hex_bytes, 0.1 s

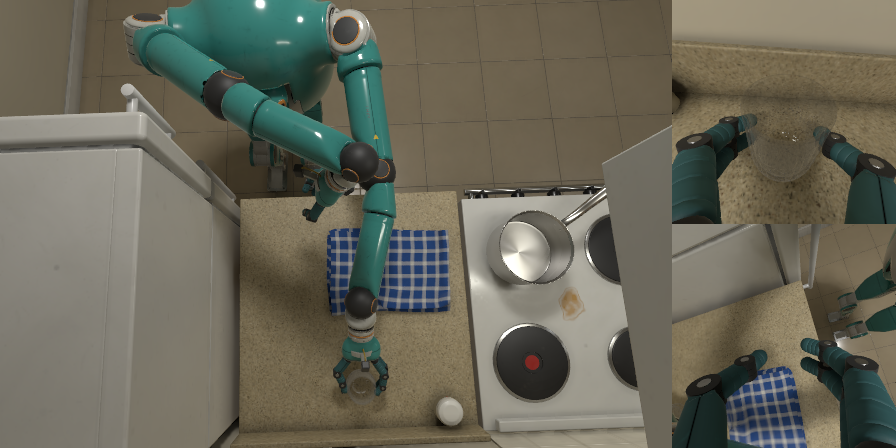R -68 939 237, -44 90 -7, 16 16 97, 36, tips 0 -27 145, 12 26 147, -12 26 147. L 53 1101 -189, 2 52 -86, -100 -1 -3, 63, tips 0 41 146, 12 -37 147, -12 -41 147. Camera 1152, -1 98 19, 100 1 0

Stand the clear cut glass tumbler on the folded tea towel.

800800800800800800B7180080080080080080080080080082E7FF7DD8008008009E8800800800800800800800800800
